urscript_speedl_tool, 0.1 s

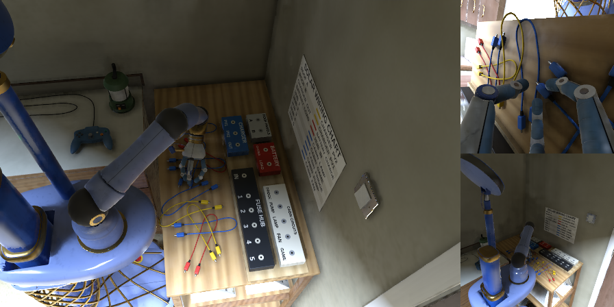R -101 1286 745, -11 71 -69, 12 70 70, 30, tips 0 -23 146, 20 11 146, -20 11 146. Base. Camera 2098, 3 83 56, 100 -4 0

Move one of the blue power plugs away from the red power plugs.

speedl(in_tool([-0.002, 0.022, 0.020, 0.00, 0.00, 0.00]), a=5)
rq_move(216)
set_thumb([0.000, 0.026, -0.015])
set_index([-0.045, -0.026, -0.020])
set_middle([0.041, -0.026, -0.020])
set_base([0.000, 0.000, 0.00])
